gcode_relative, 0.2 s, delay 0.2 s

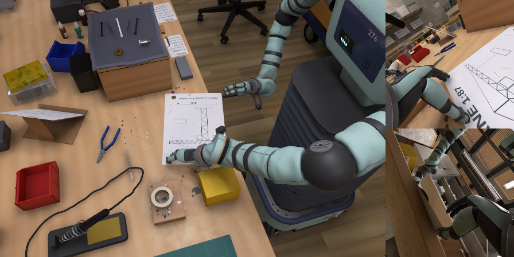R 359 -200 755, 99 -2 -11, 11 41 91, 38, tips 13 14 104, 18 64 105, 3 64 105. L 578 27 762, -3 -27 -96, -95 30 -5, 81, tips 12 10 103, 18 -89 104, 3 -90 105. Camera 669 472 1602, -14 -55 -83, -96 27 -1

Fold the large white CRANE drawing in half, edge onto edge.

T1 G91 G1 X16.0 Y-0.3 Z-1.4 A0.0 B0.0 C0.0 S25.2
T1 M100 (thumb) 0.1 2.1 0.0
T1 M100 (index) 0.0 -2.8 0.0
T1 M100 (middle) 0.0 -2.2 0.0
